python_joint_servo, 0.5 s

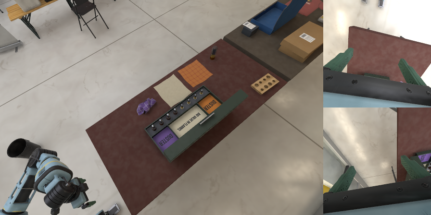R joints 137 51 -99 120 -82 87 -112, 431 -219 1204, 34 0 -94, 0 100 0, 110. L joints 108 37 -65 109 104 -115 76, 397 170 1201, 0 0 -100, 0 100 0, 110. Torso joints 494. Base. Camera 768 -74 2036, 21 40 -89, 79 -61 -9
right.servo_j([2.394, 0.888, -1.733, 2.087, -1.425, 1.517, -1.953])
right.gripper.move(0.110)
left.servo_j([1.893, 0.649, -1.134, 1.911, 1.819, -2.003, 1.334])
left.gripper.move(0.110)
torso.move(0.494)
base.move(0.000, 0.000, 0.000)

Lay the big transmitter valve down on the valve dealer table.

right.servo_j([2.394, 0.887, -1.733, 2.087, -1.425, 1.518, -1.953])
left.servo_j([1.893, 0.650, -1.134, 1.911, 1.819, -2.002, 1.333])
base.move(0.000, 0.045, 0.000)
